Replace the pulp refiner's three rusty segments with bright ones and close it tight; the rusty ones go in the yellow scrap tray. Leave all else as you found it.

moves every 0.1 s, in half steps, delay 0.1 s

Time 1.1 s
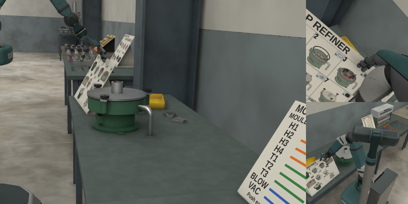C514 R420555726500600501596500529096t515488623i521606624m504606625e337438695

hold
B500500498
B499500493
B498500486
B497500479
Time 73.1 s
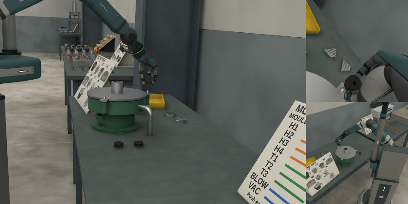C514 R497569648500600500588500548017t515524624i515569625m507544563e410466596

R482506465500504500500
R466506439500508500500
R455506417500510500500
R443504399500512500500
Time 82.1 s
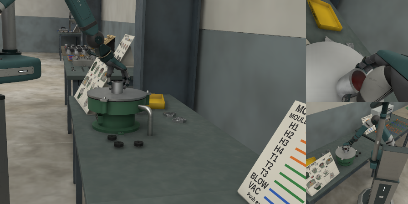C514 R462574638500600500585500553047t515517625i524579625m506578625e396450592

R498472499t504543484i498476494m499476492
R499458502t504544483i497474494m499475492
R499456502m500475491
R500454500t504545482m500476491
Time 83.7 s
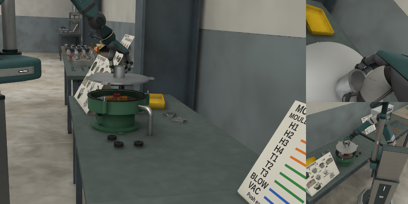C514 R465554633500600500587501549043t516518625i525576626m506575626e386441585

R546492405500522500500
R547508403500522500500
R544514405501522498500
R544512405501522498500
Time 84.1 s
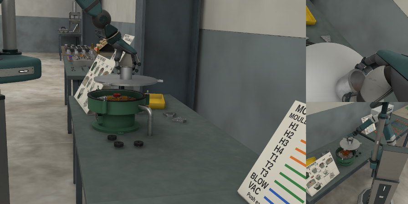C514 R474554615499600500594501535043t516518625i525576626m505575626e388440579

R542512404500520500500
R542510404500520500500
R543510402500520500500
R534510397501520498500
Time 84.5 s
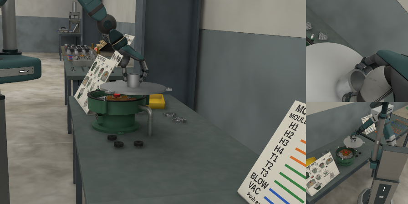C514 R483558596499600500598501521043t516518625i525576626m505575625e394443574

R524510394501520498500
R517508392500522500500
R517506392500522500500
R512510393498520499500
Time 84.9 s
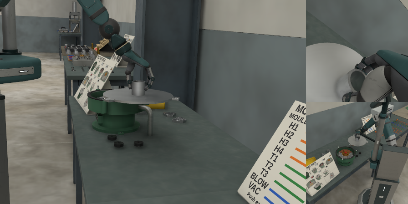C514 R489562575499600501600501505042t516518625i525576626m505575625e398445567

R510512394498520499500
R504514392500520500500
R499516389501522498500
R494516389499522497500
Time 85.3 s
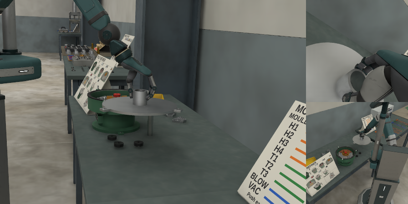C514 R491566554499600500600501491042t516518625i525576626m505575625e402448559

R494516391498520499500i496475492
R493518395498520499500
R487526400500518500500
R485542412500518500500
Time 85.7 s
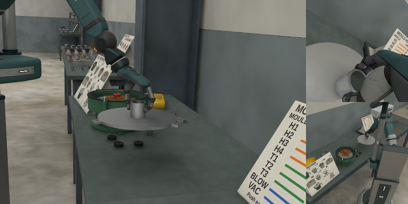C514 R490572532500600500597500476042t516518625i524576625m505575625e405451550

R486562422500514500500
R492580443498510499500
R499592464
R500594485498502499500
